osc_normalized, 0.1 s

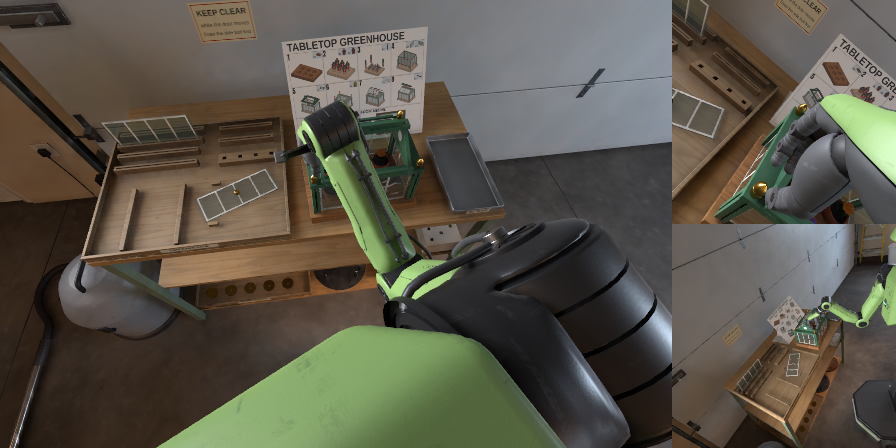R 511 -221 228, 0 0 -100, 96 -26 0, 21, tips 15 29 124, 24 64 126, 7 65 125, -10 40 66. Base. Camera 106 -34 755, 42 -25 -87, -52 -85 0

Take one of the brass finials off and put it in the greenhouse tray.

[0.004, 0.003, -0.016, 0.000, 0.000, 0.000, 0.56, 0.000, 0.000, 0.000, 0.000, 0.000, 0.000, 0.000, 0.000, 0.000, 0.000, 0.000, 0.000, 0.000, 0.000, 0.000]
